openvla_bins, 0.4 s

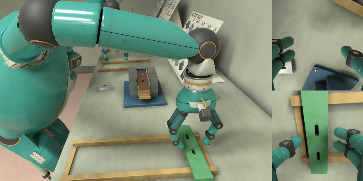R 140 122 534, 5 90 43, -100 6 -2, 50, tips 0 -34 145, 12 33 147, -12 33 147. L -94 -154 1056, 5 90 43, 93 -21 32, 72, tips 0 46 145, 12 -44 147, -12 -44 147. Base. Camera 401, -5 -90 -43

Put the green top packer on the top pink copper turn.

129 130 125 128 128 128 100 128 128 128 128 128 128 128 128 128 128 128 128 128 128 128 147 128 128 128 128 128 128 128 128 128 128 128 128
